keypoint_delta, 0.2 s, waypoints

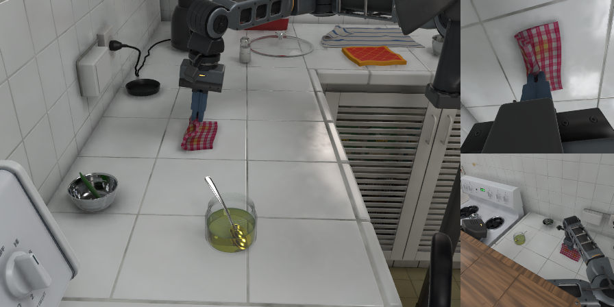R -71 464 969, -12 99 1, 99 12 -6, 4. Camera 1432, 0 51 86, 100 -1 0

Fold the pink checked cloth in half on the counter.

R535518499474492502464496503
